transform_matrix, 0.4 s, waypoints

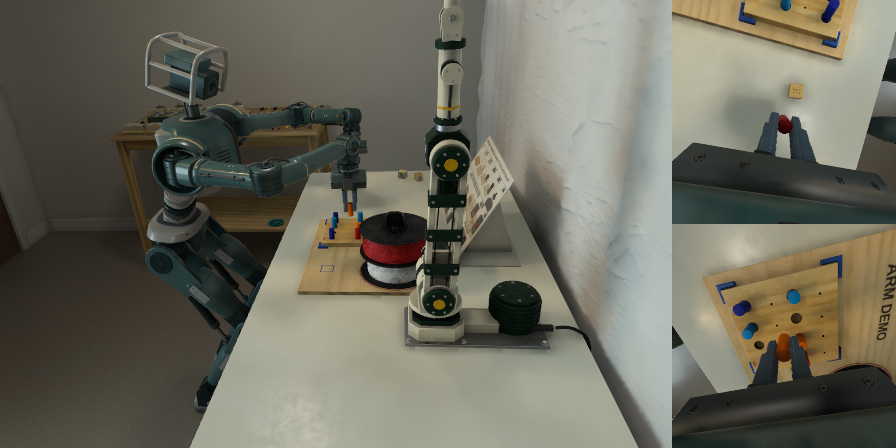R 542 -115 107, 0 -1 -100, 100 1 0, 17. L 532 149 123, 1 -34 -94, -100 0 -1, 16. Base. Camera 692 -1630 786, -12 89 -44, 99 10 -6
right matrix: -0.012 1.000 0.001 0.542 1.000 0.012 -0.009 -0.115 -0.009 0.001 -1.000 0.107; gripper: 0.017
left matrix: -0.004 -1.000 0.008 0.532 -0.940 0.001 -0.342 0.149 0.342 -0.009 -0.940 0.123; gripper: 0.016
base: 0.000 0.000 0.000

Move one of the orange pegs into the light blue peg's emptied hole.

right matrix: -0.013 1.000 0.005 0.486 1.000 0.013 -0.014 -0.141 -0.014 0.005 -1.000 0.087; gripper: 0.000
left matrix: -0.007 -1.000 0.012 0.532 -0.940 0.003 -0.340 0.149 0.340 -0.014 -0.940 0.123; gripper: 0.000
